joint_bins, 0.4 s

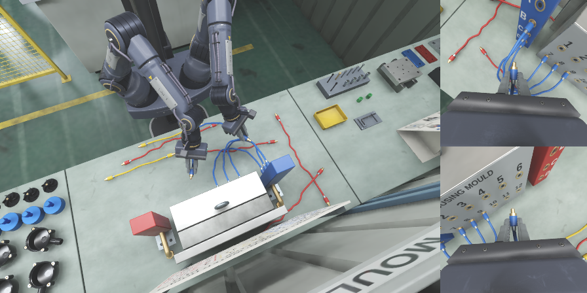R joints -56 48 -37 91 -26 41 74, 552 -49 182, 46 -25 -85, -48 -88 0, 15. L joints -39 26 -28 108 -44 41 76, 505 195 198, 40 26 -88, 55 -83 0, 15. Torso joints 510. Base. Camera 821 -54 1019, -35 16 -92, 39 92 1

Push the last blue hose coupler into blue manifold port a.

137 150 158 88 132 132 95 0 189 117 155 112 151 101 15 0 128 128 128 128
